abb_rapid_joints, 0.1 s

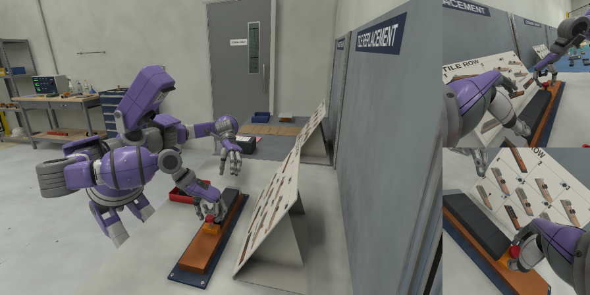R joints 143 37 -99 96 88 -57 27, 595 -58 83, -1 -1 -100, 81 58 -1, 33, tips 16 23 124, 24 71 125, 6 71 125, -10 40 66. L joints 113 73 -63 128 78 -43 46, 514 136 138, 20 -50 -85, -88 29 -38, 86, tips 15 4 124, 24 -97 126, 7 -97 125, -10 -40 66. Torso joints 288. Base. Camera 1081 -535 561, -62 70 -35, 76 65 -5
T_ROB_R: MoveAbsJ [142.6,37.2,-98.9,96.5,87.9,-57.2,27.2], vmax, fine, tool0;
T_ROB_R: g_MoveTo 33.0;
T_ROB_R: Set_thumb [15.5,22.8,124.4];
T_ROB_R: Set_index [24.0,70.7,125.1];
T_ROB_R: Set_middle [6.3,70.8,125.0];
T_ROB_R: Set_ring [-9.9,40.3,65.7];
T_ROB_L: MoveAbsJ [112.8,73.4,-62.9,127.6,77.7,-43.2,45.7], vmax, fine, tool0;
T_ROB_L: g_MoveTo 86.2;
T_ROB_L: Set_thumb [14.6,3.9,124.5];
T_ROB_L: Set_index [23.7,-97.1,125.8];
T_ROB_L: Set_middle [6.7,-97.4,125.4];
T_ROB_L: Set_ring [-9.8,-40.4,65.7];
Set_torso [288.1];
Set_base [0.0,0.0,0.0];

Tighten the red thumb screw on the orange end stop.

T_ROB_R: MoveAbsJ [135.1,36.8,-89.7,86.7,103.7,-60.4,-10.1], vmax, fine, tool0;
T_ROB_R: g_MoveTo 33.1;
T_ROB_R: Set_thumb [15.3,22.6,124.4];
T_ROB_R: Set_index [24.1,70.2,125.1];
T_ROB_R: Set_ring [-9.9,40.4,65.3];
T_ROB_L: MoveAbsJ [112.9,73.4,-62.8,127.5,77.9,-43.3,45.7], vmax, fine, tool0;
T_ROB_L: Set_thumb [14.7,3.8,124.5];
T_ROB_L: Set_index [23.7,-97.0,125.9];
T_ROB_L: Set_middle [6.7,-97.6,125.4];
T_ROB_L: Set_ring [-9.8,-40.5,65.2];
Set_torso [287.3];
Set_base [-0.1,0.1,0.0];
